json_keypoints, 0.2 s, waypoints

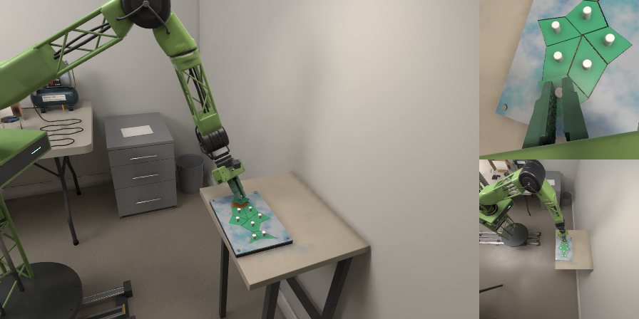R 937 84 39, 49 -39 -78, -63 -78 0, 10. Base. Camera 932 -793 695, -1 87 -49, 100 5 6
{"arm": {"points": [878.4, 131.1, 132.0, 946.6, 95.5, 38.7, 927.8, 72.3, 38.6]}, "base": [0.0, 0.0, 0.000]}

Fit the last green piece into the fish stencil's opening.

{"arm": {"points": [878.5, 131.4, 122.5, 943.4, 91.6, 29.2, 930.4, 75.8, 29.2]}}
